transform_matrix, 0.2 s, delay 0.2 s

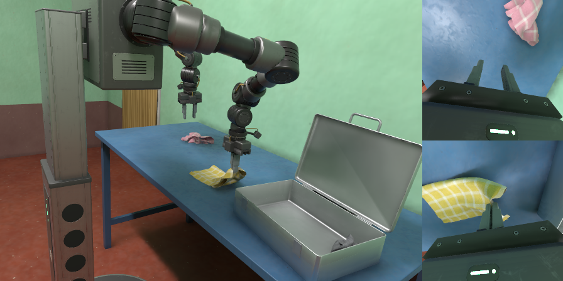R 454 -149 90, 0 0 -100, 3 -100 0, 2. L 522 334 183, 9 9 -99, 99 -14 7, 40. Base. Camera -268 -1038 541, 54 79 -29, 84 -54 8
right matrix: 0.999 0.035 0.002 0.454 0.035 -0.999 0.001 -0.149 0.002 -0.001 -1.000 0.090; gripper: 0.002
left matrix: 0.129 0.988 0.085 0.522 0.987 -0.136 0.086 0.334 0.096 0.073 -0.993 0.183; gripper: 0.040
base: 0.000 0.000 0.000

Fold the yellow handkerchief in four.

right matrix: 0.999 0.034 -0.001 0.454 0.034 -0.997 -0.074 -0.122 -0.003 0.074 -0.997 0.105; gripper: 0.000
left matrix: 0.129 0.988 0.085 0.522 0.987 -0.136 0.085 0.335 0.095 0.073 -0.993 0.182
